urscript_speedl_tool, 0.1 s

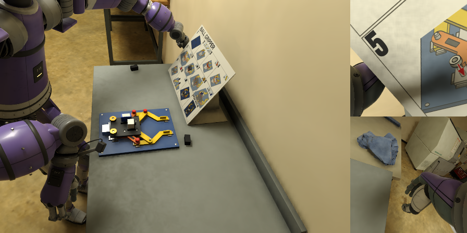R -227 646 278, 0 100 0, -21 0 -98, 28, tips 15 25 124, 24 68 125, 6 69 125, -10 40 66. L 165 719 1164, 0 100 0, -98 0 -21, 27, tips 15 -26 124, 23 -68 125, 7 -68 125, -10 -40 66. Base. Camera 1575, 7 70 71, 100 -10 0

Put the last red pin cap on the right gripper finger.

speedl(in_tool([0.000, 0.000, 0.000, 0.00, 0.00, 0.00]), a=5) # right
rq_move(180) # right
set_thumb([0.000, 0.000, 0.000]) # right
set_index([0.000, 0.000, 0.000]) # right
set_middle([0.000, 0.000, 0.000]) # right
set_ring([0.000, 0.000, 0.000]) # right
speedl(in_tool([0.000, 0.000, 0.000, 0.00, 0.00, 0.00]), a=5) # left
rq_move(198) # left
set_thumb([0.001, -0.056, 0.004]) # left
set_index([0.000, 0.040, 0.000]) # left
set_middle([0.000, 0.051, 0.000]) # left
set_ring([0.000, 0.000, 0.000]) # left
set_base([0.000, 0.000, 0.00])
